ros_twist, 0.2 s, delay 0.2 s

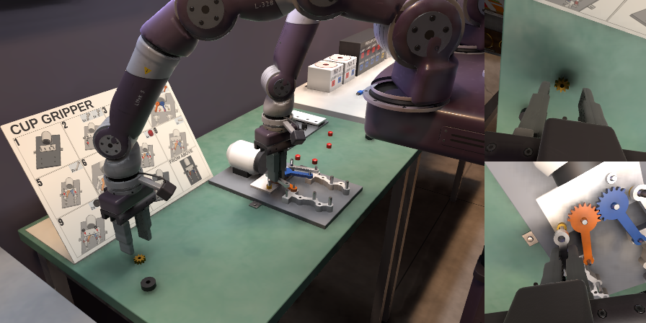R 348 123 70, 0 1 -100, -29 -96 -1, 9. L 452 466 49, 0 0 -100, 10 -99 0, 39. Base. Camera -127 858 571, 54 -69 -47, -79 -61 -2

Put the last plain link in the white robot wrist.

right_twist: {linear: {x: 0.000, y: 0.000, z: 0.000}, angular: {x: 0.00, y: 0.00, z: 0.00}}
right_gripper: {position: 0.000}
left_twist: {linear: {x: 0.000, y: 0.000, z: 0.000}, angular: {x: 0.00, y: 0.00, z: 0.00}}
left_gripper: {position: 0.039}
cmd_vel: {linear: {x: 0.000, y: 0.000}, angular: {z: 0.00}}
